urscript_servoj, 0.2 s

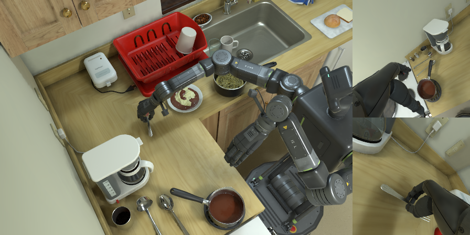R joints 91 64 -94 64 76 -51 23, 587 -560 41, -1 -5 -100, 95 -30 0, 5, tips 15 37 125, 24 57 125, 6 57 125, -10 42 61, -21 40 55. L joints 122 3 -61 75 74 -115 66, 435 -41 420, 0 0 -100, -100 0 0, 96, tips 15 12 123, 21 -106 124, 4 -106 125, -13 -107 122, -28 -104 102. Torso joints 300. Camera 840 324 1485, -22 -48 -85, -86 50 -6
servoj([1.5831, 1.1148, -1.6433, 1.1085, 1.3181, -0.8844, 0.3967]) # right
rq_move(241) # right
set_thumb([0.015, 0.037, 0.125]) # right
set_index([0.024, 0.057, 0.125]) # right
set_middle([0.006, 0.057, 0.125]) # right
set_ring([-0.010, 0.042, 0.061]) # right
set_little([-0.021, 0.040, 0.055]) # right
servoj([2.1221, 0.0484, -1.0622, 1.3014, 1.2912, -2.0136, 1.1574]) # left
rq_move(0) # left
set_thumb([0.015, 0.012, 0.123]) # left
set_index([0.021, -0.106, 0.124]) # left
set_middle([0.004, -0.106, 0.125]) # left
set_ring([-0.013, -0.107, 0.122]) # left
set_little([-0.028, -0.104, 0.102]) # left
set_torso([0.300])

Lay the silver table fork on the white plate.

servoj([1.5921, 1.1515, -1.6343, 1.1537, 1.3285, -0.8956, 0.3687]) # right
rq_move(255) # right
set_thumb([0.015, 0.041, 0.123]) # right
set_index([0.024, 0.055, 0.125]) # right
set_middle([0.007, 0.055, 0.124]) # right
